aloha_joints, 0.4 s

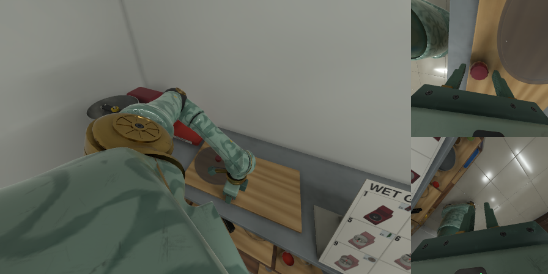R joints 43 38 -18 94 160 156 -54, 498 -361 145, 0 0 -100, 10 -100 0, 22. L joints 68 65 -98 128 81 -85 43, 319 270 38, 0 0 -100, 78 62 0, 60. Torso joints 318. Base. Head 64 43. Camera 110 75 599, 32 66 -68, 90 -44 0
[1.185, 1.131, -1.718, 2.234, 1.420, -1.479, 0.746, 0.55, 0.751, 0.659, -0.317, 1.636, 2.785, 2.722, -0.943, 0.20, 0.318, 0.000, 0.000, 0.000, 1.119, 0.752]

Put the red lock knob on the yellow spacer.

[1.166, 1.123, -1.722, 2.216, 1.393, -1.458, 0.738, 0.55, 0.751, 0.659, -0.317, 1.635, 2.785, 2.722, -0.943, 0.20, 0.318, 0.000, 0.000, 0.000, 1.119, 0.752]
